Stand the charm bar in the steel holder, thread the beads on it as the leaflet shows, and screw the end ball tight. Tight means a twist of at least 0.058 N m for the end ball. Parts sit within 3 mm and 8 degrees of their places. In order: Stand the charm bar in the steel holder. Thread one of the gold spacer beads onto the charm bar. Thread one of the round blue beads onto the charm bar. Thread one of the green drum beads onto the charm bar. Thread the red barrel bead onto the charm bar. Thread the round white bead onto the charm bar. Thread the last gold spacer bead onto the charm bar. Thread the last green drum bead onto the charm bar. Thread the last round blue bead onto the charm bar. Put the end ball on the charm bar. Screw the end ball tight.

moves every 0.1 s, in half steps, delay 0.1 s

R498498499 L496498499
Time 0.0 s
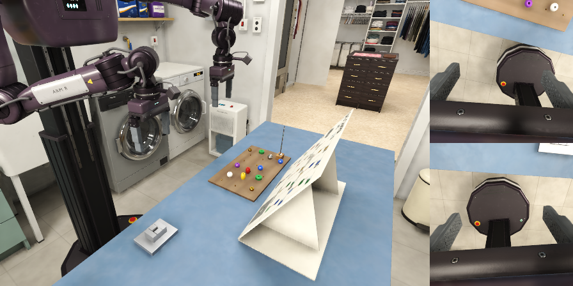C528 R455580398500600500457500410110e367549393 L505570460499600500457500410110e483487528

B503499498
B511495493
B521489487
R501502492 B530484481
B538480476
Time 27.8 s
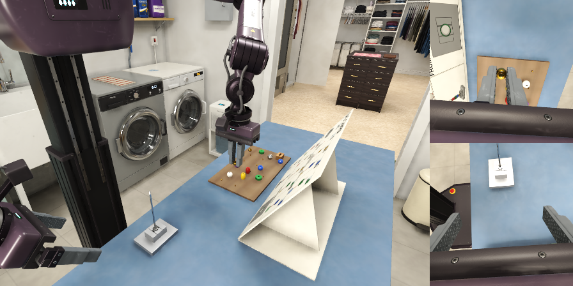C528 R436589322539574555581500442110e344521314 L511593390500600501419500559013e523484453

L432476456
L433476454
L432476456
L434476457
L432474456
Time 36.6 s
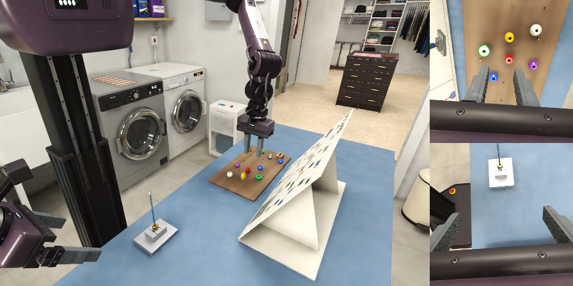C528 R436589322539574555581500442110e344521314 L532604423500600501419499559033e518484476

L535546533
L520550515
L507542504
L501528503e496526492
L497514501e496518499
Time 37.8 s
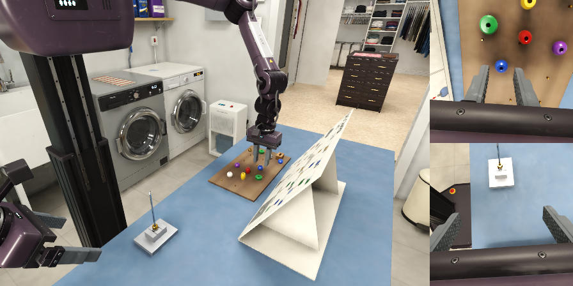C528 R437589322539574555581500442110e344521314 L541619431500600501419499559033e518491474

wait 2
L498502499
L498508499
L497512501
L497516501
L497518501
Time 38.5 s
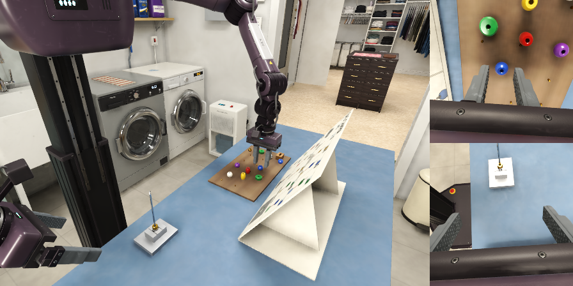C528 R437589322539574555581500442110e344521314 L541620431500600501419499559033e518493473

L499518502
L499512502
L497508501
L497504501
hold
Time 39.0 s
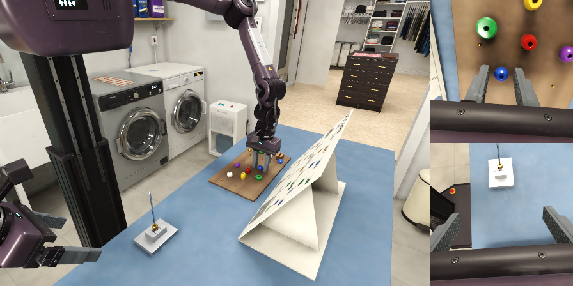C528 R437589322539574555581500442110e344521314 L541625431500600501419499559033e518495470

hold
L499498502498500499497
hold
hold
hold
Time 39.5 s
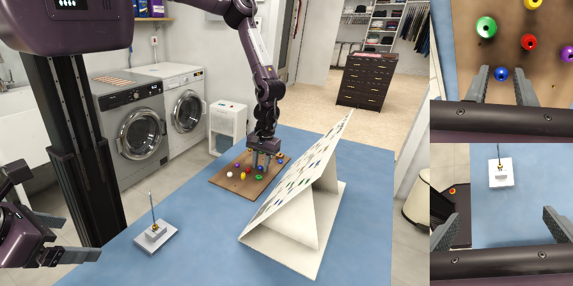C528 R437589322539574555581500442110e344521314 L541625431500600500419500559031e518495471

L498498499500500500497
hold
L500498500500500500497
hold
L497500501500500500497
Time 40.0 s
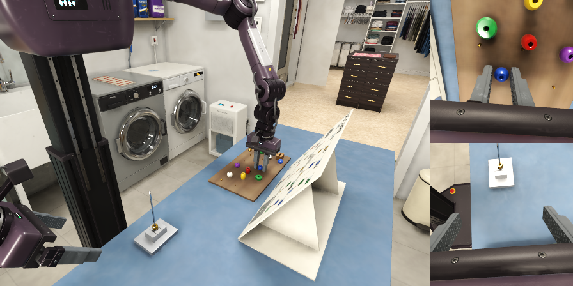C528 R437589322539574555581500442110e344521314 L541625431500600500419500559024e518495471

L497500501
L497498501501500498497
hold
L499498502500500500497
hold
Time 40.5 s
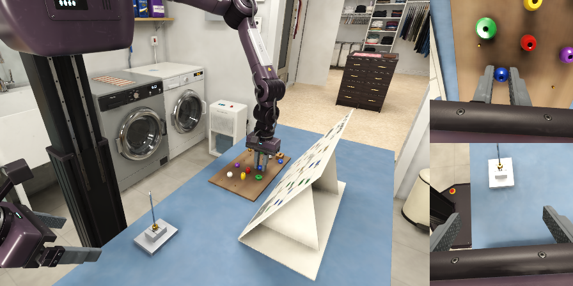C528 R437589322539574555581500442110e344521314 L540625431500600501419500559019e518495471

hold
hold
L497488501
L497472501
L497456501
L494444500
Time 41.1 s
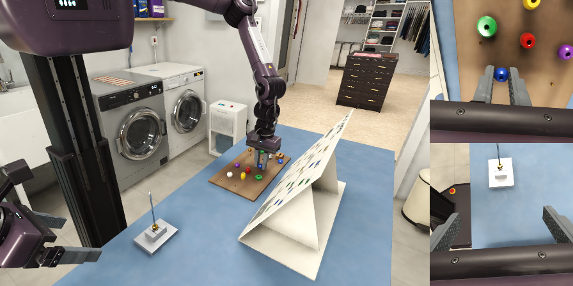C528 R437589322539574555581500442110e344521314 L541622431500600501419500559019e518494472

L487430489
L477422480e499460523
L465424472
L454434461
L446450453
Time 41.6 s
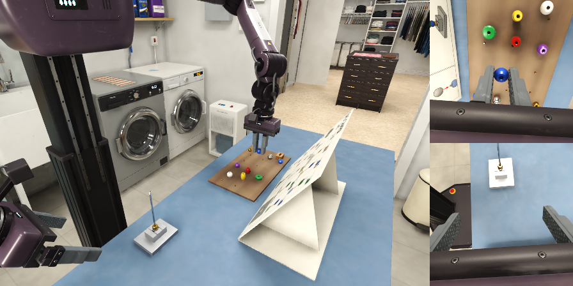C528 R437589322539574555581500442110e344521314 L536604427500600500419500559019e517484480

L442462447
L439470444
L437476441
L434480440e518502445
L434480440
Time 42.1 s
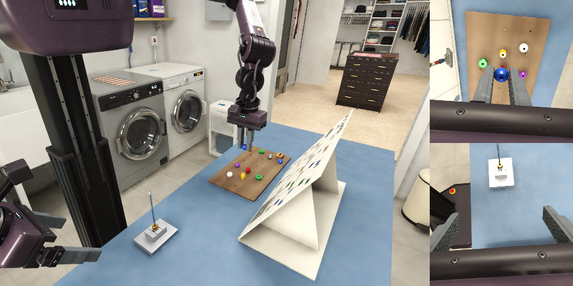C528 R437589322539574555581500442110e344521314 L521593412500600501419500559019e519484475

L435478442
L433478442
L435480442
L437482443
L436480445e503506423
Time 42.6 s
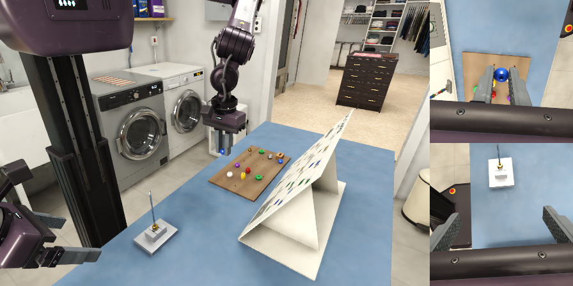C528 R436589322539574555581500442110e344521314 L503588395500600501419500559019e523485459

L435478442e499504420
L435478442e496502418
L434480444e491492413
L436480445e486482409
L437480443e480478409
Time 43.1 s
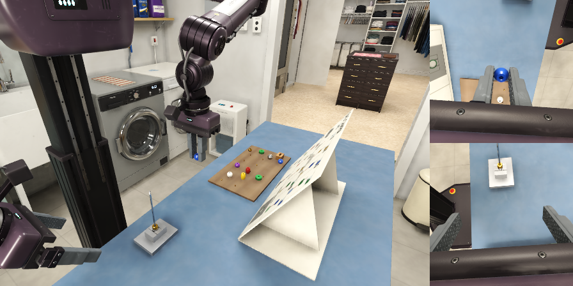C528 R436589322539574555581500442110e344521314 L485582379500600501419500559019e522486436

L437480441e473472409
L437482441
L439492444
L440504446
L454522460
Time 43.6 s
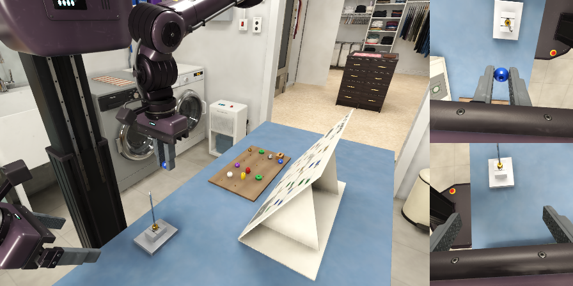C528 R436589322539574555581500442110e344521314 L468578362500600501419500559019e514482412

L470536475
L484538491
L494530498
L501516503
hold
